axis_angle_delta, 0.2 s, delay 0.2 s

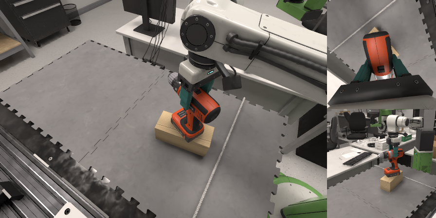R 303 501 250, 0 0 -100, -37 93 0, 56. Camera 49 649 574, 59 -14 -80, -23 -97 0

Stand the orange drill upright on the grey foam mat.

position: 0.0 0.0 0.6; rotation: -0.75 -0.46 0.48 0.1; gripper: 4.7
